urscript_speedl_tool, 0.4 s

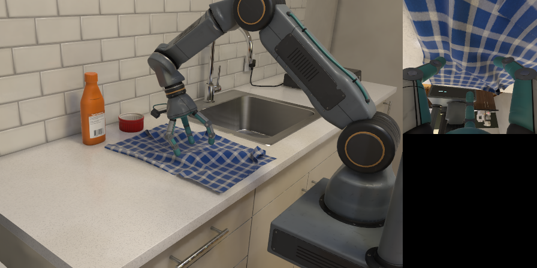R -2 444 1074, 35 92 -14, 76 -19 63, 99, tips 0 -58 147, 50 28 147, -50 29 147. Camera 1412, 2 36 93, 100 -5 0

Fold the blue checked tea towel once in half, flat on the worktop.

speedl(in_tool([0.005, -0.030, 0.056, 0.02, 0.00, -0.03]), a=5)
rq_move(73)
set_thumb([0.000, 0.000, 0.000])
set_index([0.001, 0.002, 0.000])
set_middle([-0.002, 0.003, 0.000])
